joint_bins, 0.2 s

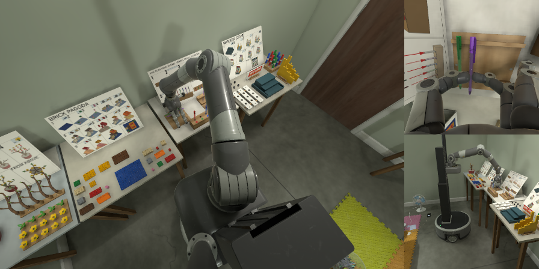R joints 20 69 33 80 144 -47 34, 714 16 815, 8 1 -100, -98 -17 -8, 1, tips 0 -15 158, 30 109 169, 0 10 160, -30 108 170. Torso joints 854. Base. Head -25 60. Camera 1 128 1706, 45 -21 -87, -42 -91 0

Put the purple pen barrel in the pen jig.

128 127 128 128 129 127 128 0 128 128 128 128 128 128 128 128 128 128 128 128 128 128 128 128 128 128
